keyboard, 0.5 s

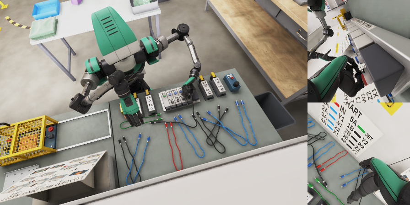R -153 701 298, 0 100 0, 41 0 -91, 96, tips 15 -12 123, 21 106 124, 4 106 125, -13 107 122, -28 104 102. L 166 909 491, 19 29 -94, 98 0 20, 2, tips 19 -34 106, 19 -58 107, 7 -45 63, -10 -43 56, -22 -42 51. Base. Camera 992, -8 89 45, 100 9 0

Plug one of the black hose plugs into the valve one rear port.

L> d2 r3 w1 x2
